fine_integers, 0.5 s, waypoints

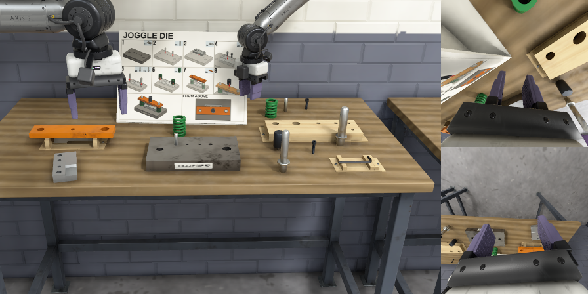R 279 -232 285, 0 0 -100, -4 -100 0, 80. L -149 261 114, 0 0 -100, 90 43 0, 34. Base. Camera 1181 -300 636, -85 30 -44, 32 95 2
27924,-23153,28488,-31402,648,-49,8000,-14867,26145,11407,-16799,-26519,-8,3367,0,0,0

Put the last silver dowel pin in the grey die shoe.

11419,-26935,23035,-31449,942,17,8000,-21722,41387,10244,-24074,-20212,-9,3299,-5,-15,0
